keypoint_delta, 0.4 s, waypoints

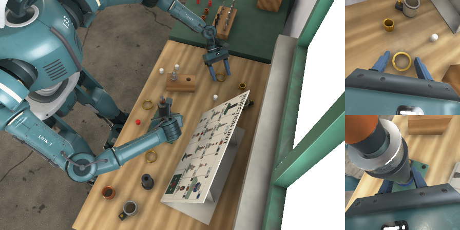R -56 961 560, -15 74 65, 97 0 23, 47. L 208 1013 818, 31 73 -61, -89 0 -45, 66. Base. Camera 1032, -2 86 51, 100 2 0

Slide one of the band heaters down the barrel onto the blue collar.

R500502500483500496517500504 L501500500535500519464500483 B499500500
